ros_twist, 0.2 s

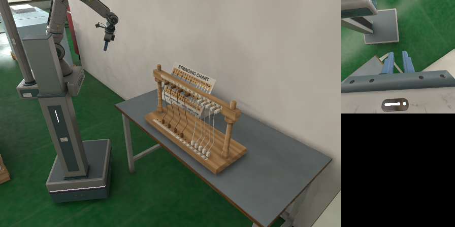R 249 -296 372, 0 34 -94, 100 0 0, 19. Base. Camera -1584 -561 977, 83 -10 -55, -12 -99 0

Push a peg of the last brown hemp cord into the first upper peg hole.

twist: {linear: {x: 0.000, y: 0.000, z: 0.000}, angular: {x: 0.00, y: 0.00, z: 0.00}}
gripper: {position: 0.019}
cmd_vel: {linear: {x: 0.185, y: -0.011}, angular: {z: -0.63}}
